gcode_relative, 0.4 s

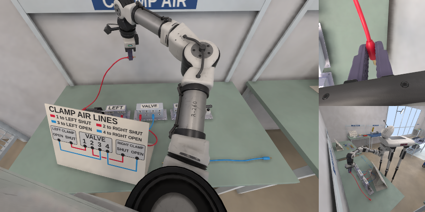R 809 342 297, 18 17 -97, 83 50 24, 12. Base. Head 16 49. Camera 245 21 623, 63 18 -76, 27 -96 0

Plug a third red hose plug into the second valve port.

G91 G1 X0.0 Y0.0 Z0.0 A0.0 B0.0 C0.0 S0.5
